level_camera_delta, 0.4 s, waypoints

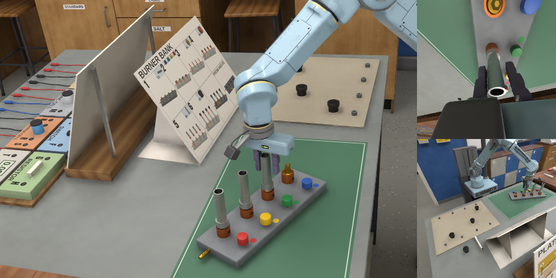R 39 749 1096, 0 100 0, 86 0 -51, 31. Base. Camera 860, -6 52 85, 99 11 0

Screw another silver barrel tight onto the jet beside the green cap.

R497500494500447500500
